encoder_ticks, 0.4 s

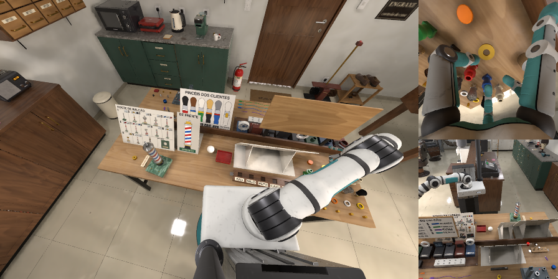R joints 62 71 52 0 56 44, 398 -622 104, 0 0 -100, -27 -96 0, 62, tips 0 -39 141, 108 -35 134, 23 32 141, -23 32 141, -113 -37 129. Torso joints 804. Base. Camera 12 185 937, 54 2 -84, 3 -100 0
2748,2859,2641,2049,2690,2551,62,0,-39,141,108,-35,134,23,32,141,-23,32,141,-113,-37,129,804,0,0,2048

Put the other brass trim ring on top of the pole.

2741,2873,2658,2048,2658,2556,62,0,-39,141,112,-37,129,23,32,141,-23,32,141,-114,-37,129,804,0,0,2048
